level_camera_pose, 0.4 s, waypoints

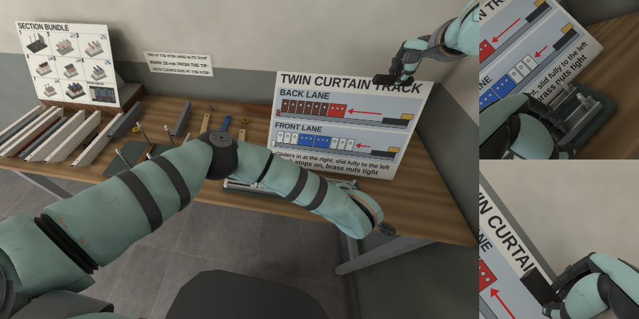R 363 238 429, 13 97 19, 11 -21 97, 11, tips 12 27 105, 18 51 105, 3 51 105. L 275 519 244, 15 99 5, -27 9 -96, 15, tips 12 -26 104, 18 -53 106, 3 -52 106. Base. Head 12 46. Camera 548, -2 78 62, 100 2 0
R591559357513597519511479597011t500500500i500500500m500500500 L569630311515599505473509404015t500500500i500500500m500500500 B500500500 E500500

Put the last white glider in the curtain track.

R591559357513597519511479597000t500510497i500494498m500496498 L567629312515599505473509404015 E501500
